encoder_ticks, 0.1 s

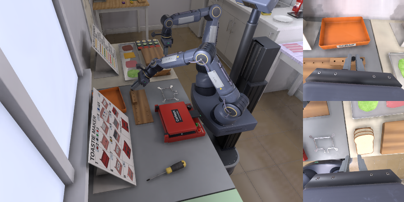R joints -25 -8 -22 102 -23 86 5, 333 -306 1021, 1 1 -100, 0 -100 -1, 24. L joints -50 54 -14 79 -56 34 75, 592 -134 905, 70 -7 -71, -9 -100 0, 12. Torso joints 405. Base. Camera 662 840 1691, -14 -71 -69, -98 20 -1
1759,1962,1795,3209,1791,3028,2107,24,1475,2666,1892,2944,1412,2435,2906,12,405,0,0,2048

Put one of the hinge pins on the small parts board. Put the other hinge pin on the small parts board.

1759,1961,1797,3210,1787,3032,2107,24,1474,2672,1887,2947,1409,2428,2915,0,405,0,0,2048
